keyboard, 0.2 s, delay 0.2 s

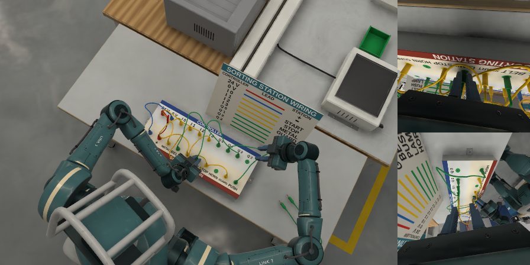R 234 1270 296, -55 82 16, -28 0 -96, 27. L 1 1442 311, 43 76 50, -75 0 66, 11. Base. Camera 1511, 1 96 28, 100 -1 0

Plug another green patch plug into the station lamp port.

L> r5 x10
